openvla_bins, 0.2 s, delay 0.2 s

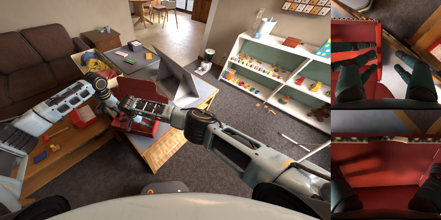R -170 75 673, -4 45 89, -98 -20 6, 112, tips 19 -95 113, 19 93 114, -19 93 114, -19 -94 113. L -292 13 639, 0 60 80, -98 -16 12, 40, tips 18 28 131, 19 -28 131, -19 -29 132, -19 28 131. Base. Head -3 53. Camera 1417, 0 -60 -80

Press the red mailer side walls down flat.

135 129 127 117 130 128 255 128 128 128 128 128 128 128 128 128 128 128 128 132 125 127 128 128 128 91 128 128 128 128 128 128 128 128 128 128 128 128 128 128 128 128 128
